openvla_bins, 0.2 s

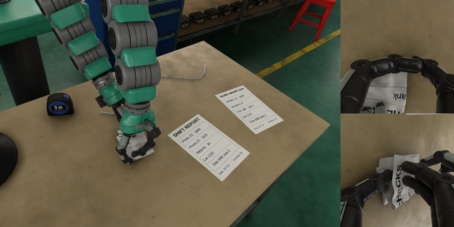R -108 47 758, 46 85 25, 49 -1 -87, 11, tips 0 -14 145, 12 14 146, -12 14 147. L -86 114 699, -6 85 52, -80 27 -53, 12, tips 0 26 145, 12 18 116, -12 -23 144. Camera 602, 14 -70 -70

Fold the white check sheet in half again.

128 128 128 128 128 128 62 128 128 127 128 128 128 128 128 128 128 130 130 128 128 128 24 128 128 128 128 128 128 128 128 128
